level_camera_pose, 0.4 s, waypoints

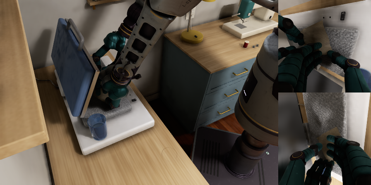R -200 677 881, -55 82 -17, 78 57 27, 16, tips 0 -23 232, 37 20 234, 0 21 235, -37 21 235. L -166 720 737, -36 84 41, 35 53 -77, 20, tips 0 25 232, 37 -23 235, 0 -23 234, -37 -23 234. Camera 1625, 0 69 72, 100 1 0
R450669470445582483578557527016t500500500i500500500m500500500r500500500 L459680434464584541535553423020t500500500i500500500m500500500r500500500

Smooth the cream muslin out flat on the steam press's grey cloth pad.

R450670469446582481578557527018t500498500i500502501m500502500r500502500 L459680434464584541535553423030t500509502i500497499m500497500r500497500
